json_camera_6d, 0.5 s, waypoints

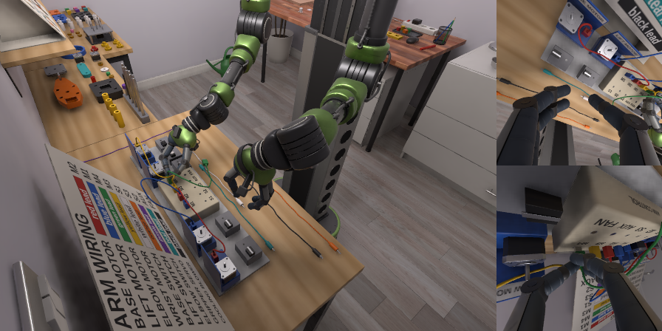R -232 23 862, -27 94 -21, 93 19 -31, 0, tips 0 -8 143, 12 -5 143, -12 13 148. L -6 74 676, -17 64 75, -89 -43 16, 26, tips 0 22 145, 12 -21 147, -12 -21 147. Base. Camera 1502, 2 -72 -70
{"right": {"position": [-0.232, 0.023, 0.862], "rotation": [0.256, 0.275, 0.927, 0.929, 0.195, -0.314], "gripper": 0.000, "thumb": [0.000, -0.008, 0.143], "index": [0.012, -0.005, 0.143], "middle": [-0.012, 0.013, 0.148]}, "left": {"position": [-0.006, 0.074, 0.676], "rotation": [-0.425, 0.634, -0.645, -0.888, -0.429, 0.164], "gripper": 0.026, "thumb": [0.000, 0.022, 0.145], "index": [0.012, -0.021, 0.147], "middle": [-0.012, -0.021, 0.147]}, "base": [0.000, 0.000, 0.000]}

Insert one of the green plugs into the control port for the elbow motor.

{"right": {"position": [-0.233, 0.026, 0.866], "rotation": [0.258, 0.272, 0.927, 0.929, 0.195, -0.315], "gripper": 0.000, "thumb": [0.000, 0.012, 0.131], "index": [0.012, -0.016, 0.136], "middle": [-0.012, -0.011, 0.136]}, "left": {"position": [-0.007, 0.074, 0.676], "rotation": [-0.425, 0.635, -0.645, -0.889, -0.428, 0.164], "gripper": 0.026, "thumb": [0.000, 0.023, 0.146], "index": [0.012, -0.021, 0.147], "middle": [-0.012, -0.021, 0.147]}, "base": [0.000, 0.000, 0.000]}
